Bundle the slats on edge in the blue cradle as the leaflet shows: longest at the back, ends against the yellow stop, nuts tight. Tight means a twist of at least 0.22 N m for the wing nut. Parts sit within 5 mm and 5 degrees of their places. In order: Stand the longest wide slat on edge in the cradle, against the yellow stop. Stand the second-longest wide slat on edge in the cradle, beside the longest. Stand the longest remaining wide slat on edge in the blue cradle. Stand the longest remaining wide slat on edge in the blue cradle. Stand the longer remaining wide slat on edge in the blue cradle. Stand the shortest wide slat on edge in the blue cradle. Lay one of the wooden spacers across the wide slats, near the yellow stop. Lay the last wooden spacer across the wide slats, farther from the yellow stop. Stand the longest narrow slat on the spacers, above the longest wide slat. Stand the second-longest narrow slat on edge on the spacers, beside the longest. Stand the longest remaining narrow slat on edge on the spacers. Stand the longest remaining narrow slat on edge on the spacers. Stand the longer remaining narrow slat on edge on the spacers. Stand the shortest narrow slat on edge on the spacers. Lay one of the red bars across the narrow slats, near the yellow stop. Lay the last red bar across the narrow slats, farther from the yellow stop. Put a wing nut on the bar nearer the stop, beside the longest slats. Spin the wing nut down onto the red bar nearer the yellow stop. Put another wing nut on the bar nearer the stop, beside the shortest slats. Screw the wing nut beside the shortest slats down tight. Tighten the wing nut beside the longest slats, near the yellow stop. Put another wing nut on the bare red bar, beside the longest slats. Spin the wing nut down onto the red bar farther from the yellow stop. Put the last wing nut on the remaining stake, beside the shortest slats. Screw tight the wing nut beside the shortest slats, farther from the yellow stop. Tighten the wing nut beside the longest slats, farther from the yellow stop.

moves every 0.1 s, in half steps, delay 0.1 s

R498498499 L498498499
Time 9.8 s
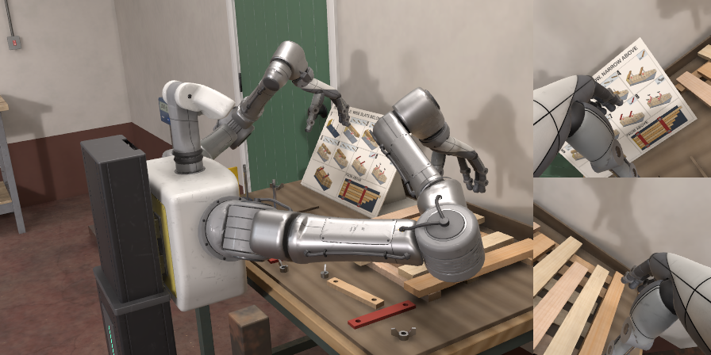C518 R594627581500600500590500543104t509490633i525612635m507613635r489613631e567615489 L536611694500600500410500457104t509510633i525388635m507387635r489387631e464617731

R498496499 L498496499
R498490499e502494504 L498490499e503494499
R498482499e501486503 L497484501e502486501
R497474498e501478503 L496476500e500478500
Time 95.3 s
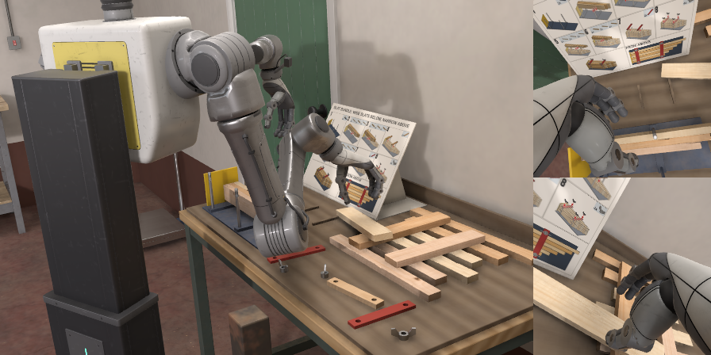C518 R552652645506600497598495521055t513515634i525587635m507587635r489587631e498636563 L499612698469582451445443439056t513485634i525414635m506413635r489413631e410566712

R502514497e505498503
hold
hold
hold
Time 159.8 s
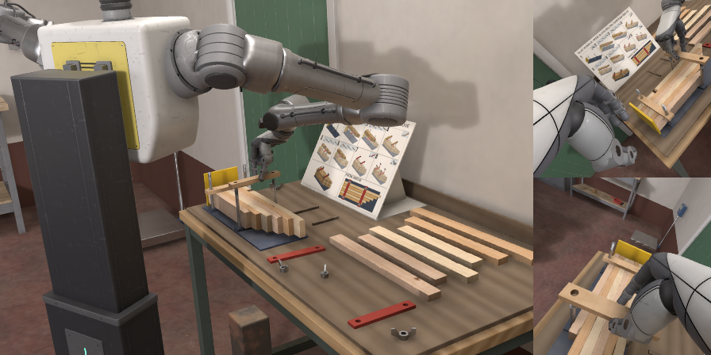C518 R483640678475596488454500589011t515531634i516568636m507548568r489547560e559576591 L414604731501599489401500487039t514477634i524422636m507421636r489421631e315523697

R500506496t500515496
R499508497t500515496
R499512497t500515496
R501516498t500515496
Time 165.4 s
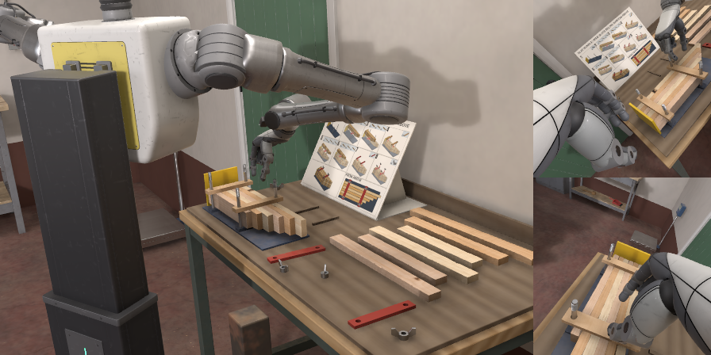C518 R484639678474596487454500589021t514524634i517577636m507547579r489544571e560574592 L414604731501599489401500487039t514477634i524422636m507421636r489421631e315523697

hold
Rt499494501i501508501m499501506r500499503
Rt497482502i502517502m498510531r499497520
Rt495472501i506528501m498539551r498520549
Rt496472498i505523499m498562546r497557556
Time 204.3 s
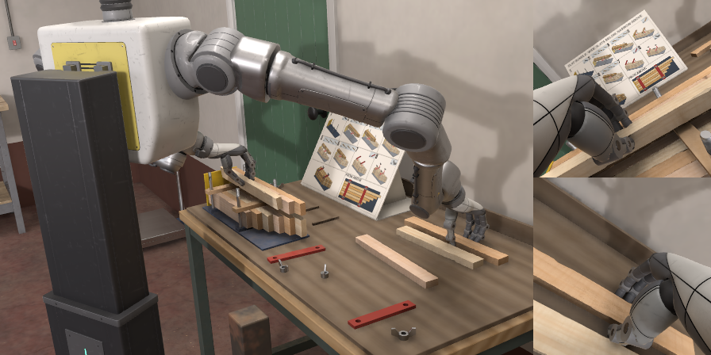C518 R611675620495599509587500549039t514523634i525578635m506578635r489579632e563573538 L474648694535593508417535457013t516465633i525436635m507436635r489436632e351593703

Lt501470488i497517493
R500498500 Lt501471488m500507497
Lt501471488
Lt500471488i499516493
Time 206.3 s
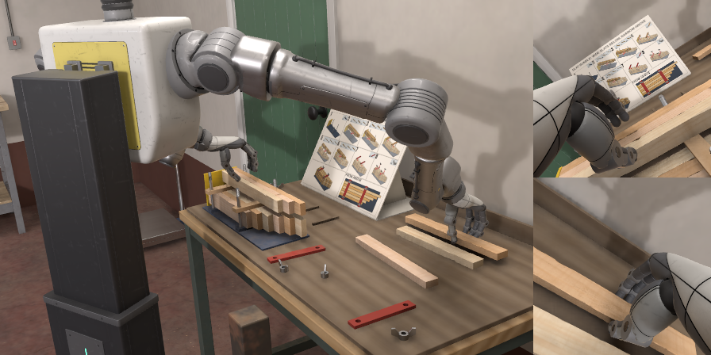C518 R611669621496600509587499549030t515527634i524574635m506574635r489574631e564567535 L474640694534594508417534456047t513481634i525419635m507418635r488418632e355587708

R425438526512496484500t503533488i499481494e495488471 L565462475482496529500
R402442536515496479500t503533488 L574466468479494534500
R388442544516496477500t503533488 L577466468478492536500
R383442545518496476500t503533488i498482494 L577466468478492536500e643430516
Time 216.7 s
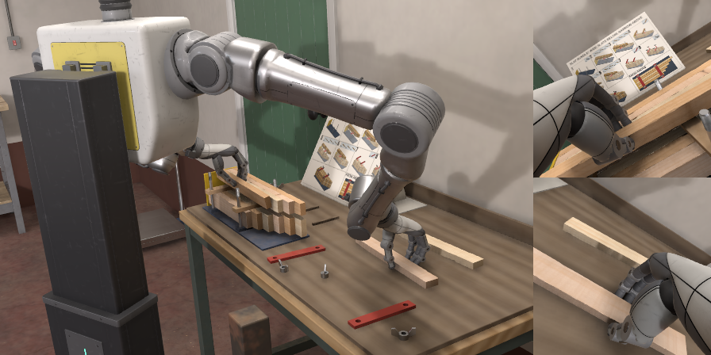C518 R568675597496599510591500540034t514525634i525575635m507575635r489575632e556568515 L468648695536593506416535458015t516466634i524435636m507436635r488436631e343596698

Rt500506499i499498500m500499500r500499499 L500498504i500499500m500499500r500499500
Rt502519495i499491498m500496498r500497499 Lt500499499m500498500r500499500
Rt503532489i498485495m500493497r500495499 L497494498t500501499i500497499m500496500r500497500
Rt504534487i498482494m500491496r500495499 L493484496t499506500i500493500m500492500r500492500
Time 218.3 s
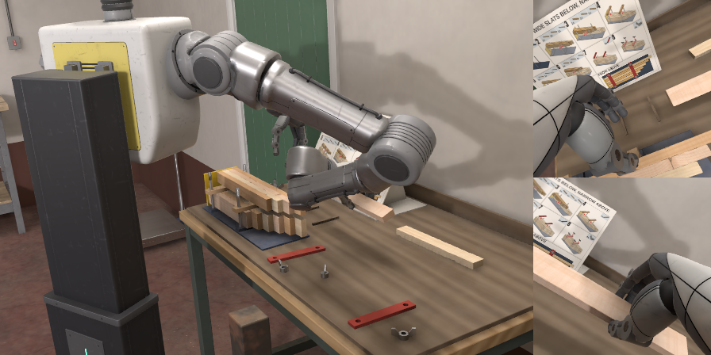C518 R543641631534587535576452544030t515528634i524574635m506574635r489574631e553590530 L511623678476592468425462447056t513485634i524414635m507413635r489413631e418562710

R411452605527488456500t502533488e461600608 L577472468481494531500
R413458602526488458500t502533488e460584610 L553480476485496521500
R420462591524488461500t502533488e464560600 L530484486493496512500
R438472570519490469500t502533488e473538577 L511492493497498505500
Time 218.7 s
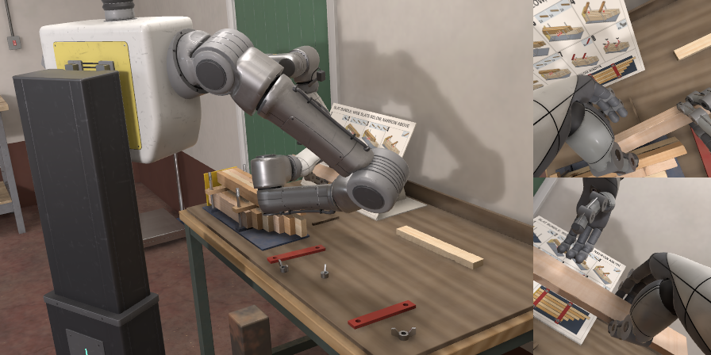C518 R527631652554565553554425538030t515527634i524574635m506574635r489574631e544608551 L523619672462582457435443450056t513485634i524414635m507413635r489413631e437556699

R458480545513492480500t502533488e486520550
R480490521506496490500t502533488e494508525
Rt502533488e499500509
Rt502533488
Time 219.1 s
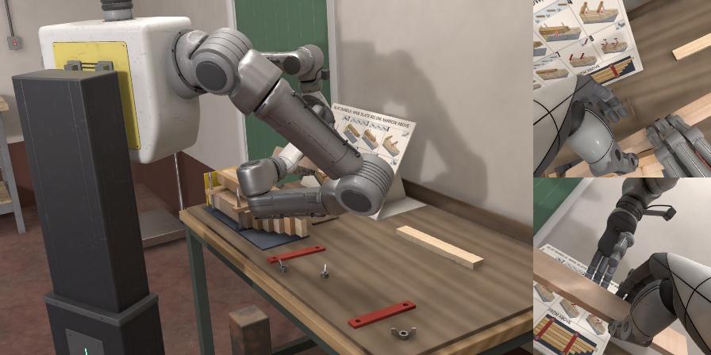C518 R522628658559557558545418535030t515527634i524574635m506574635r489574631e542611558 L524618672461581457435442450056t513485634i524414635m507413635r489413631e438556698

Rt501533488
Rt501533488 L494500499t500497500i500502500m500501500r500502500
Rt501533488 L485514493502502501500t501494500i500505500m500505500r500505500
Rt501533488 L478530486t501491500i500508500m500508500r500509500
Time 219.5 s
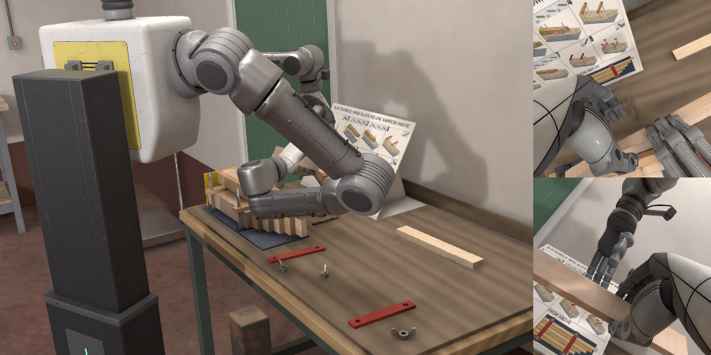C518 R523628658558557558545418535030t515527634i524574635m506574635r489574631e542611558 L523620672461581457435443450052t513483634i524415635m507414635r489415631e437557698

Rt501533488 L477534484502502501500t502489500i500510500m500511500r500510500
Rt501533488 L481528486t502490500i500511500m500511500r500511500
Rt501533488 L487516490t501491501i500511500m500511500r500511500
Rt501533488 Lt501492501i500511500m500511500r500511500
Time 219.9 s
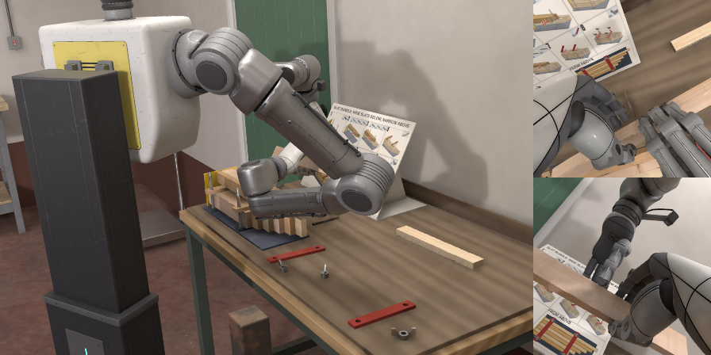C518 R523628658558557558545418535030t515527634i524574635m506574635r489574631e542611558 L520626669460582458435443450027t515471634i525428635m507428635r489428631e436561699

Rt501533488 Lt501492500i500505500m500505500r500505500
Rt501533488 Lt501496500i500505500m500505500r500505500
Rt500533488 Lt501496500i500501500m500503500
Rt500533488 Lt501489497i499507498m500504499r500506500
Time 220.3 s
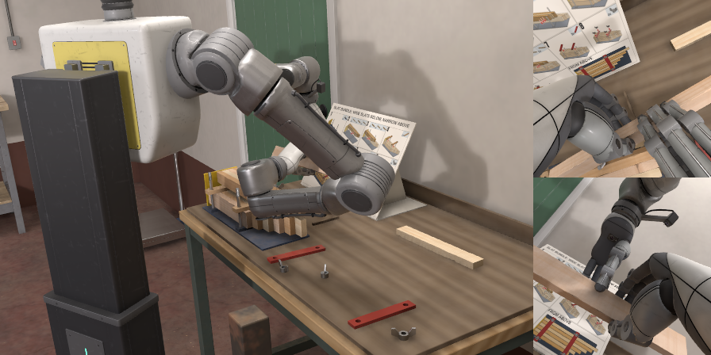C518 R523628658558557558545418535030t515527634i524574635m506574635r489574631e542611558 L520626669460581458435442450016t516466635i525434636m507434636r489435632e435561699

Rt500533488 Lt502476491i498513495m499506497r500504499
Rt500533488 Lt504469486i498518493m499508496r500506498
Rt500533488m500489496 Lt503471487i498516493r500506498
Rt500533488 Lt503469486i498519493m500510496r500506498
Rt500533488 Lt503468486
Rt500533488 Lt503468486
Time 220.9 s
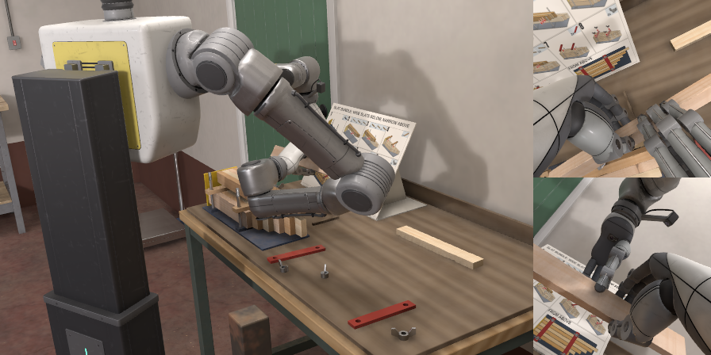C518 R523628658558557558545418535030t515527634i524574635m506574635r489574631e542611558 L519626669460582458435443450012t516464634i525436635m507436635r489436632e435561699

Rt500533488 Lt503469487i497518493
Rt500533488 Lt503472489i497516494m499508497
Rt499533488 Lt502475490i498514494m499507497r500505498
Rt499533488 Lt502477491i499513495m500506497
Rt499517495i500491497m500495498r500497499 Lt501479493i499512496m500506498r500504498
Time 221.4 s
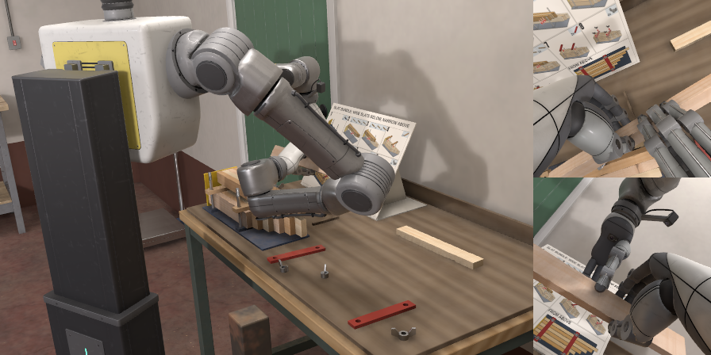C518 R523628658558557558545418535030t515527634i524574635m506574635r489574631e542611558 L520626669460582458435443450013t516465634i525436635m506436635r489436632e435561699

R496498500t500501500i500499500m500499500r500500501 Lt501479493m500505498
R494496499t500499500i500501500m500501500r500501500 Lt501478493m500506498
Rr500501500 Lt501478493r500503499
R495496497t500500499i500501500m500501500r500502499 Lt501479493i498511496m500505498
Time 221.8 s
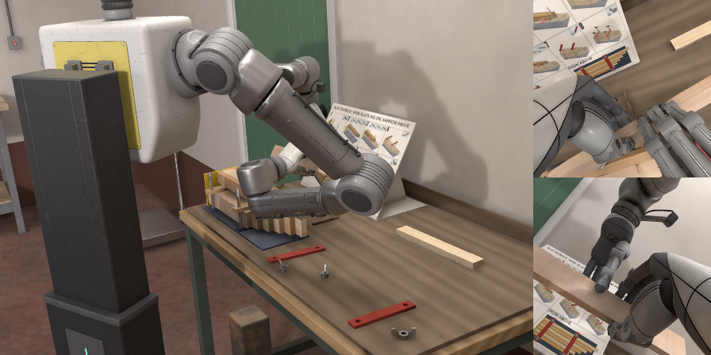C518 R522628658558557558545418535034t514525634i524575635m506575636r489574632e542611558 L520626669460581458435442450013t516465634i525436635m507436635r489436631e435561699

Ri500501500m500502500r500502500 Lt501480493i499510496
R491490488t500497500i500504500m500504500r500505500 Lt501481494
R483478471t499497500 Lt501482494i499510497m500504498
R500478455497500505500m500502500 L490494508t501480494m500505498
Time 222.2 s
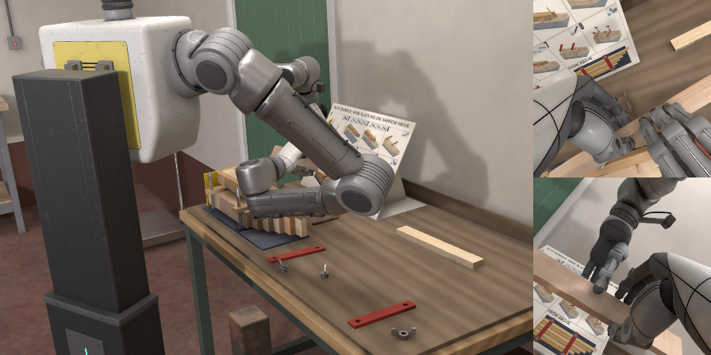C518 R521626655558557558545418535039t514523634i524579635m506578636r489579632e542611556 L520626669460581458435442450013t516465634i525436635m507436635r489436632e436561699

R541492445492502514500i500500499e535458444 L476488523t501480493i498511496
R583508443487504520500t500501500i500499500e554428425 L462486538501500498500t501480493
R607520442482504524500e558406414 L452488548502500497500t501482494i499511496m499505498
R614524441481504526500r500499500e557390413 L434496546506502490500t501482494i499510496
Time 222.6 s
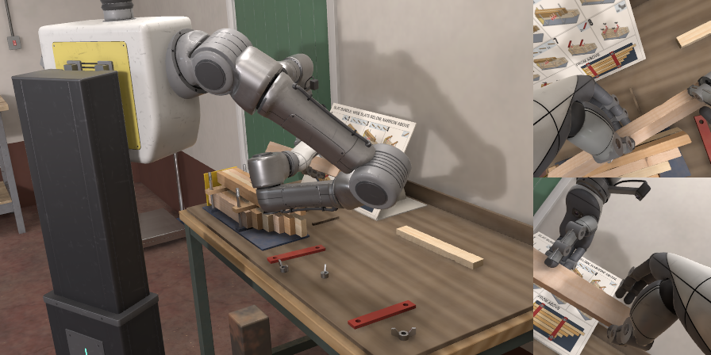C518 R535628643550569552556428541040t514522634i524579635m506579636r489580632e551598541 L513624676461582459434444450013t516465634i525436636m507436635r489436632e428560705

R618526439480504528500e550380420 L411506541513506480500t501481494
R618528439480506528500e541376431 L391516536517508473500t501481494
R617532441479506530500e529380442 L378522533518510467500t501480493i498511496
R616538445478506531500e522388457 L374526532519510465500t501479492i498512496m500506497
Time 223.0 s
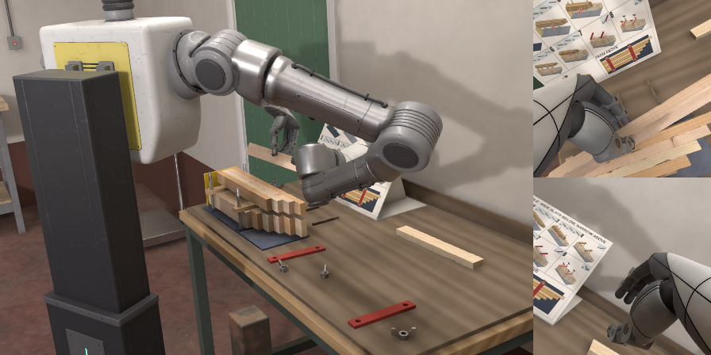C518 R560635631536585539571448548039t514523634i524578635m506579636r489579632e559573526 L494627684476593471423464448013t516465634i525436635m506436635r489436632e401564716

R615548447477506533500e515408472 L374528532521510466500t501478492
R614556449477506533500e511428486 L382528530519508469500t501478492i499513496
R612564452476506535500e510448499 L390526529518508471500t501476491i498514495m500507497r500504498
R606566455476506535500 L410522524515508476500t501476491
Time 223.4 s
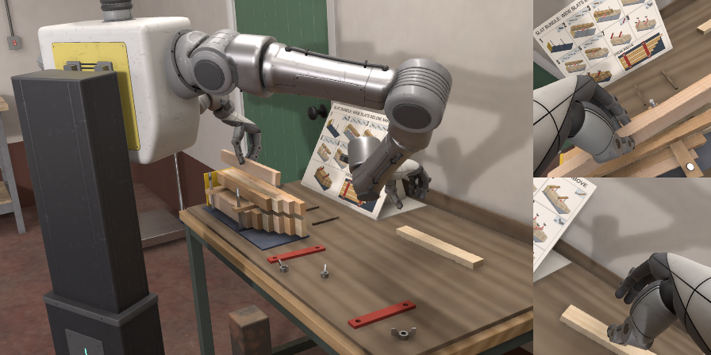C518 R583648620514596523582476552039t514523634i524578635m506579636r489579632e562557522 L471633691497599486414491449013t516464634i525436636m507436635r489436631e366571716

R599566458476506535500 L434516515511506483500t501476491
R578560466481504526500 L461510509504502490500t501477492r500503499
R547548482491504515500 Lt501477492r500502499
R520532491494502506500 L497500501500500500500t501477492m499506498
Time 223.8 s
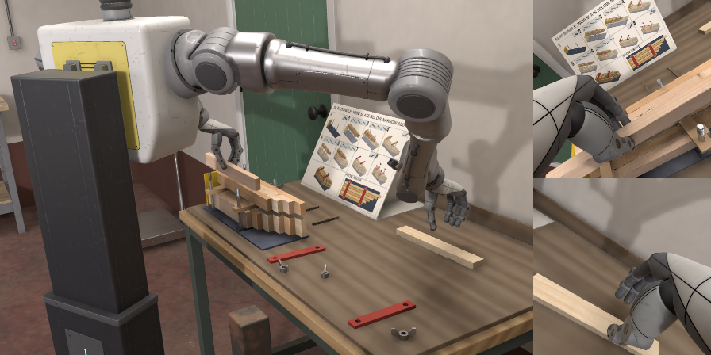C518 R599661613495599511586499551039t514523634i524578635m506579636r489579632e564557527 L462635694506599491413500451013t516464634i524436636m507436635r488436631e352574713

R503514495 Lt500478492i499513495
L496498500t500479492
Lt500479492
Lt500479493i499512496
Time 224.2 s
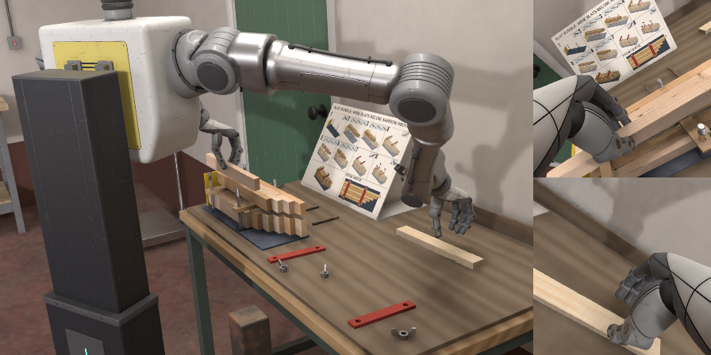C518 R600663612495599509586500550039t514523634i524578635m506579636r489579632e564558527 L462635694505599491413500451013t516465634i525436635m506436635r488436631e352574713

Lt500478492
Lt500477491i498513495m500506497
L498500499t500477492
L498500499t500478492
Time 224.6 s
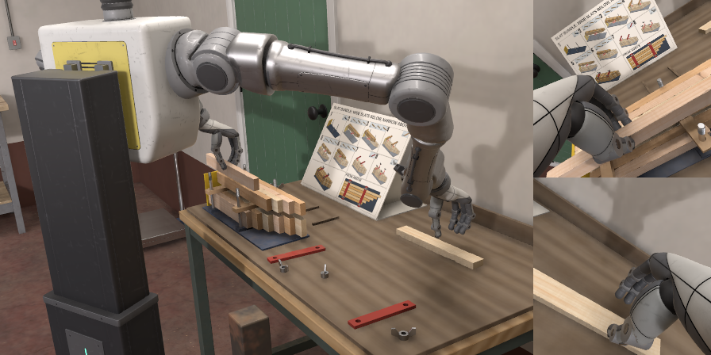C518 R600663612495599509586500550039t514523634i524578635m506579636r489579632e564558527 L462635694505599491413500451013t516465634i525436635m506436635r488436631e352574713

Lt500476491
Lt500476491
Lt500475491i498514495
R498502499 L498500499t500475491
R497520498 L501510503497504498500t500475491
R496540495500502500500 L501522506495508497500t500476491m500507497
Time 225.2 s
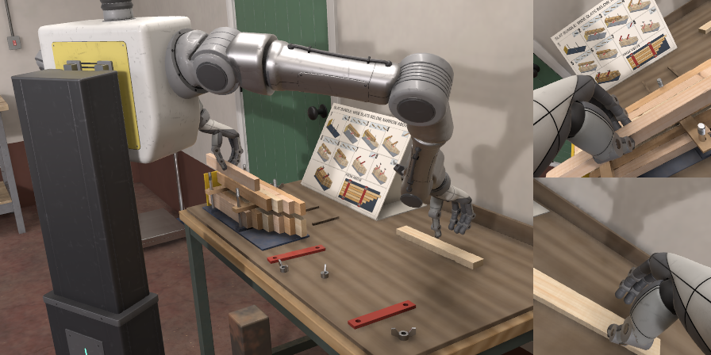C518 R600664612495599509586500550039t514523634i524578635m506579636r489579632e564559528 L462636694505599491412500452013t516464634i524436636m506436635r488436631e352574713

R496542495 L500534507t500476491
R497532498e499528513 L499538509t499477491
R497526501 L500532507t499477491m500506497
R497522501 L500524507t499477492
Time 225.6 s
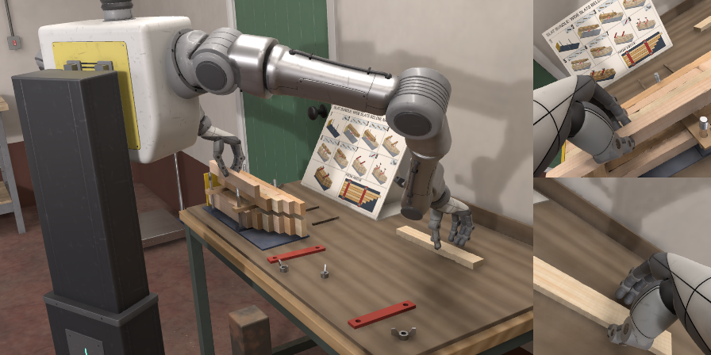C518 R600672612495599509587500550039t514523634i524578635m506579636r489579632e563565529 L463643696506599489411500455013t516464634i524436636m506436635r488436631e352578711

R497512498 L500514507t499477491
R497502498 L499508509502500497500t499475491
L495506504507500485500t499475491
L491504499513500475500t500474490
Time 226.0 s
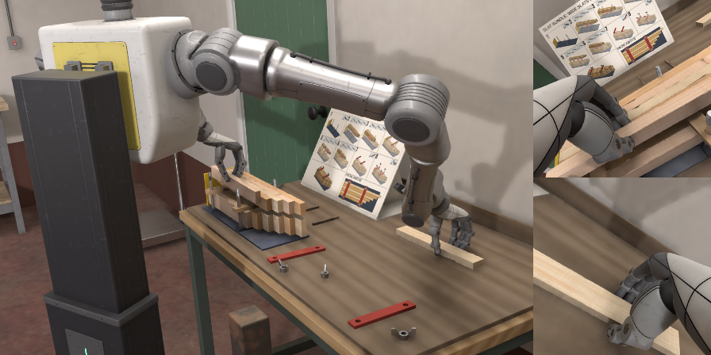C518 R599675611495599509587500550039t514523634i524578635m506579636r489579632e562567530 L464646697507599489411502455013t516465634i524436635m507436635r488436631e350581709

R497498501 L489506498516500470500t499475491
L491506499516498470500t499475491
L493506500517498468500t499475491
L493508500516500470500t499475491
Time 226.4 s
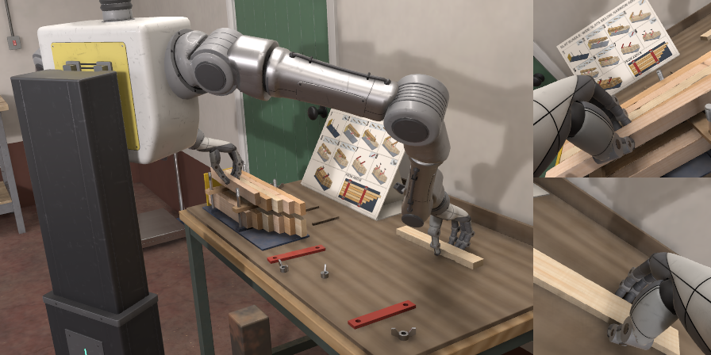C518 R599675611495599509587500550039t514523634i524578635m506579636r489579632e562567530 L463647697527596500414524456013t516465634i524436636m507436635r488436631e339593698

L496508500510500480500t499475491
Lt499475491
L502502504502500497500t499475491
L502500504t499475491
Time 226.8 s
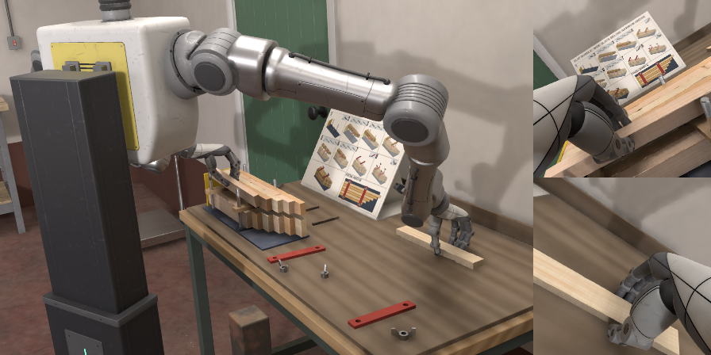C518 R599675612495599509587500550039t514523634i524578635m506579636r489579632e562568530 L462648696537593505417535457013t516465634i524436636m507436635r488436631e336598693

Lt499475491
Rt500501500i500499500m500498500r500498500 Lt499481494i499511496m500504499r500501500
Rt501504500i500495500m500494500r500495500 Lt499493499i500504499m500501500
R498500499r500495500 L501498506t500501500i500499500m500499500r500499500
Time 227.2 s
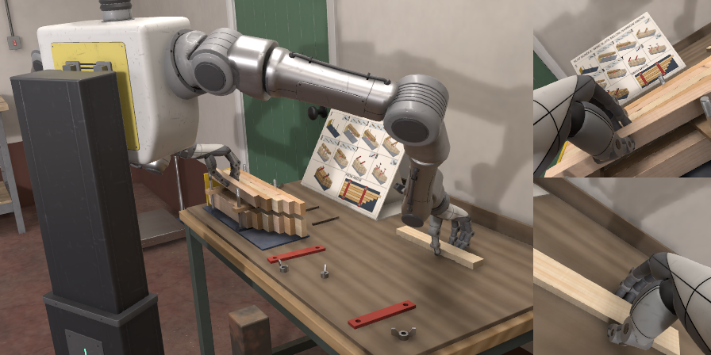C518 R599675612495599509587500550037t514524634i524577635m506577636r489577632e562567530 L462648696537593505417536458014t516466634i525436636m507436635r488436631e336598692

Rt501504500i500495500m500494500r500494500
Rt500501500i500499500m500499500r500494500 Li499499500r500499500
Rt501513497i500494498m500497498r500498499 L498496499t500499500i500499500m500499500r500499500
R497498498t502526492i499488496m500494497r500496499 L497494498t500501500i500497500m500497500r500497500e501494506
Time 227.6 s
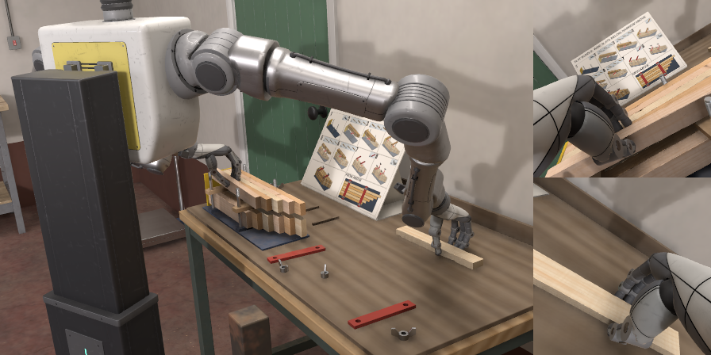C518 R600675612495599509587500550033t514524634i525573635m506574636r489573632e562567530 L463648697537593506417536458018t515468635i524434636m507434635r488435631e336598692

Rt504535488i498483494m500491496r500494498 L495484497t499505499i500492499m500493500r500493500e499488509
R497492501t503533489i498483495r500495499 L493474496t499508499i500490500m500490500r500489500e499482513
R497472501t503532489m500490497 L501456494499498502500t498510499i500489499m500488500r500488500
R493448503t503532489i499482495r500495498 L517442492496498507500t498510500i500489500m500488500r500488500
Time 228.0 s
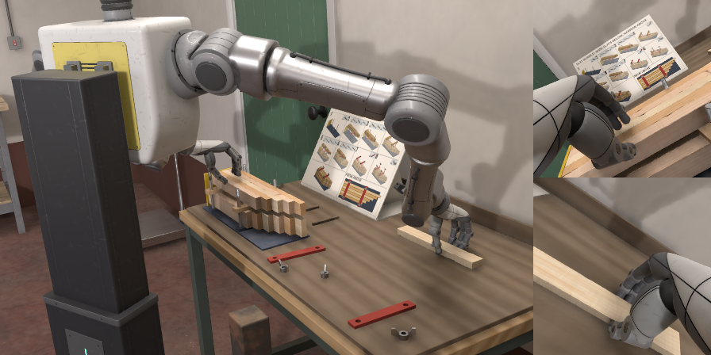C518 R599673612495599509587500550030t515527634i524573635m506573635r489573632e563566529 L463642696537593506417536457035t514476634i524424635m507424635r488424631e336595695

R474434512504498493500t503532489 L548444483488496519500t498510500i500489500m500489500r500489500
R449432525508498486500t503532489 L578456473482494529500
R423434541514498481500t503532489e496494488 L596464463478494536500e667450573
R401434556518496476500t503533489r500496499e497512498 L601464462476494539500t500501500
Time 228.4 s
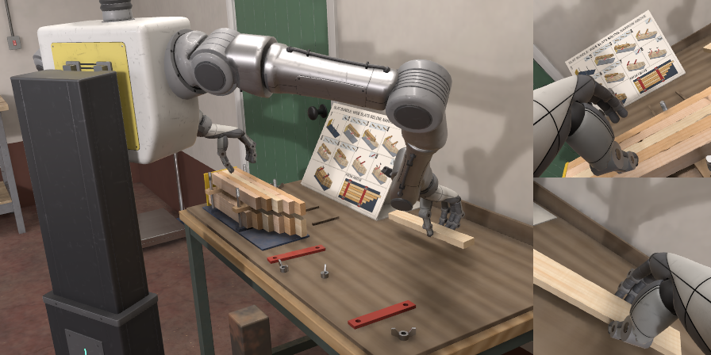C518 R591660617503599515586490550030t515527634i525573635m506573635r489573631e563560526 L476634691520598495414516451056t513485634i524414635m507414635r488413631e359587709

R389434561519494474500t503533489e494532506 L600464463477494540500
R384436562520494472500t503533489e493550515 L600464461477492540500
R384438562521494470500t503532489e490568527 L600462461477492540500
R383444564522494469500t503532489e485588543 L599464462476492539500
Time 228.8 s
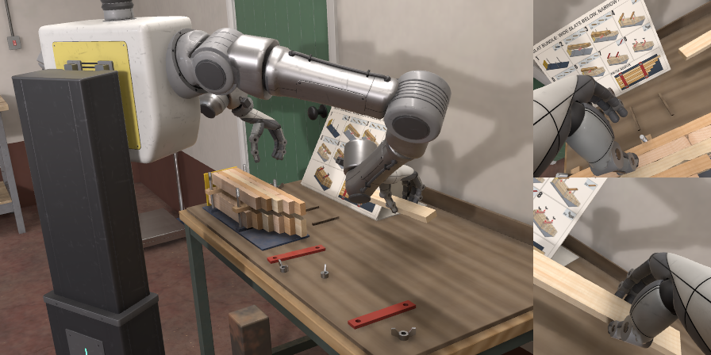C518 R569646630522593528579466551030t515527634i525573635m506573635r489573631e561569528 L497627683492597479417482447056t513485634i524413635m507413635r488413631e396574714

R380448564523494467500t503532489e479602553 L600466463477492537500
R379454566524494465500t503532488e471612566 L595468465478494536500
R379458566525494464500t503532488e460616579 L584470467481494531500
R378462568525494464500t503532488e452612588 L569476472484494525500
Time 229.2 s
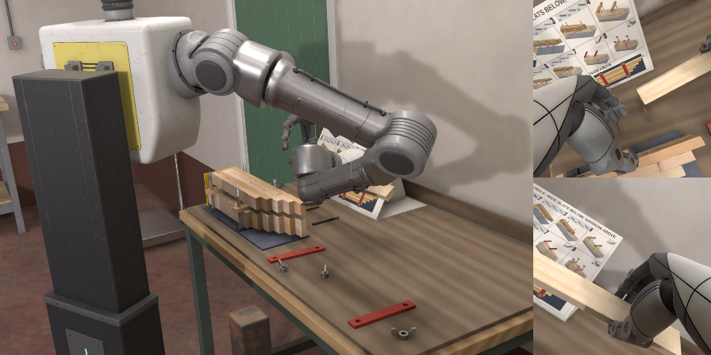C518 R546636644542580543566440546030t515527634i525573635m507573635r489573631e556591540 L516621675469587462429452449056t513485634i524413635m507413635r488413631e426563705

R382464565524494465500t503532489e447598592 L548482480489496517500
R392468560523494467500t503532489e447580589 L526488488495498508500
R417476547519496474500t503532489e458554571 L510494495498498503500
R443484531512496484500t503532489e473532547
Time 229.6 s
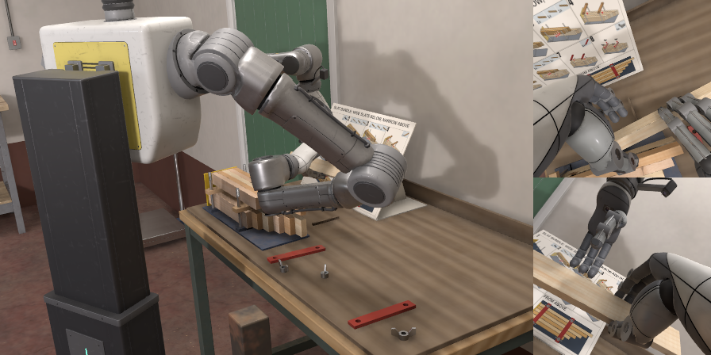C518 R526629656557560556549421537030t515527634i525573635m507573635r489573631e545608557 L523618672461581456435442450056t513485634i524413635m507413635r488413631e437560698

R471492513t503532489e488512523
Rt503532488
Rt503532488
R497498501t503532489 L497498498
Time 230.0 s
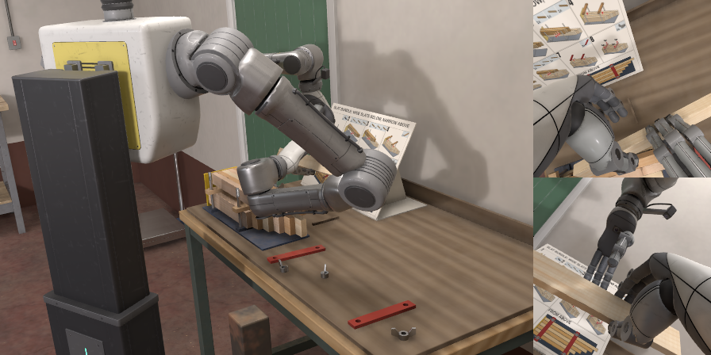C518 R523628658558558558546418535030t515527634i525573635m507573635r489573631e544609560 L524618672462581456435443450056t513485634i524413635m507413635r488413631e437560698

R496498502501500498500t503532489
Rt503532489
Rt503532489 L493496500
R497496498t503532488
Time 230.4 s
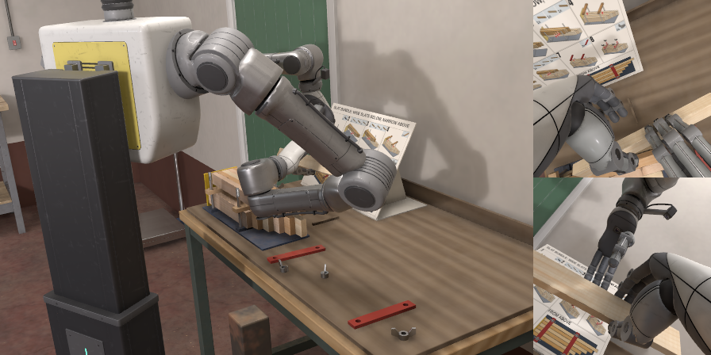C518 R523628658558557558545418535030t515527634i525573635m507573635r489573631e543609560 L523618672462581456435443450056t513485634i524413635m507413635r488413631e437560698

Rt503532488
R497498498t503532489
Rt503532489
Rt503532489
Rt503532488 L493508496500502500500t501496500i500503500m500503500r500503500
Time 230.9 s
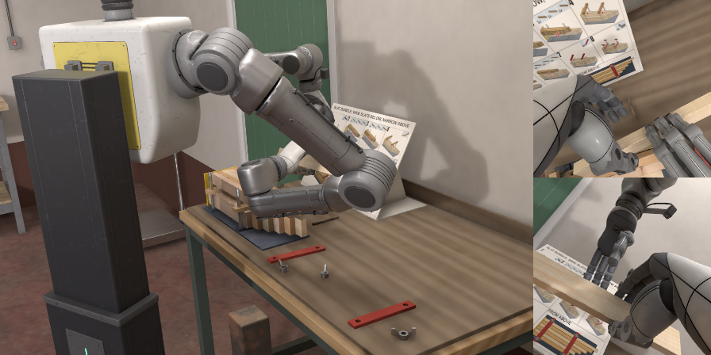C518 R523628658558557558545418535030t515527634i525573635m507573635r489573631e543609560 L523618672462581456435443450056t513485634i524413635m507413635r488413631e437560698

Rt503532488 L486526489499504502500t501493500i500507500m500507500r500507500
Rt503532488 L481536486499504502500t502490500i500510500m500510500r500510500
Rt503532489 L480534487t502489500i500511500m500511500r500511500
Rt503532489 L485522491t502490500i500511500m500511500r500511500
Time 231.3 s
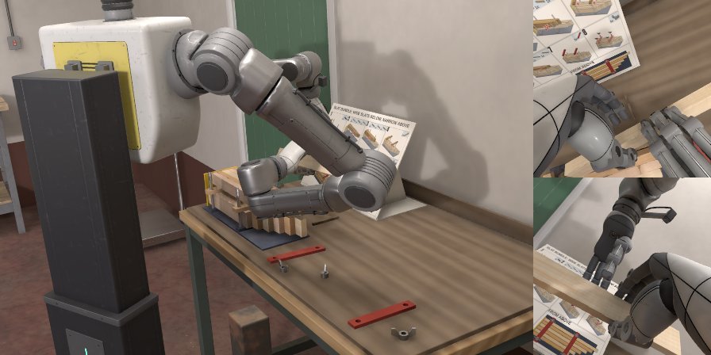C518 R523628658558557558545418535030t515527634i525573635m507573635r489573631e543610560 L521624670460581457434442452037t514476634i524423636m507423635r488423631e435564698

Rt503532489 L490510494t501491500i500511500m500511500r500511500
Rt502532488 Lt501491500i500511500m500510500r500510500
Rt502532488i498482494 Lt501492500i500506500m500505500r500505500
Rt502532488 Lt500498500i500504500m500501500r500503500
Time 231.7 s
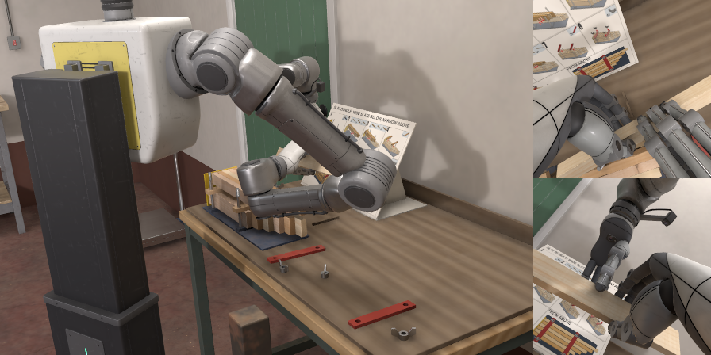C518 R523628658558557558545418535030t515527634i525573635m507573635r489574631e543609560 L520626669460581457435442452016t516466634i525434636m507434635r488435631e435565698

Rt502532489 Lt500496498i500505498m499502499r500504500
Rt502532488 L496498500t501483494i499512496m499506498r500503499
Rt502532488 Lt503471488i498518493m499509496r500505498
Rt502532488 Lt503468486i497519492m500509496r500505498
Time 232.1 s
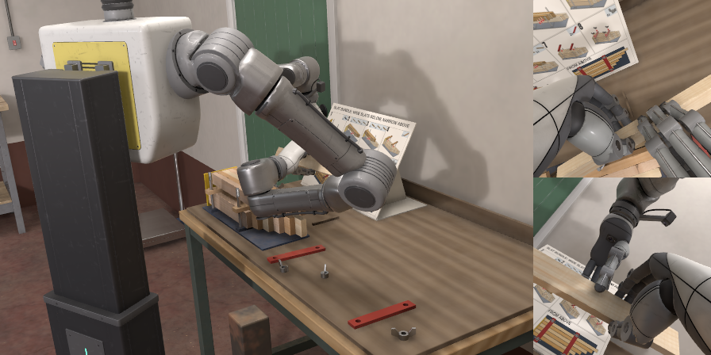C518 R523628658558557558545418535030t515527633i525573635m507573635r489574631e543609560 L520626669460581457434442452013t516465634i526436635m506436635r488436631e435565698

Rt502532488 Lt503468486m500509496
Rt502532489 Lt503469487i496519492
Rt502532489 Lt503469487
Rt502532489 Lt503469487
Rt502532489 Lt503470487
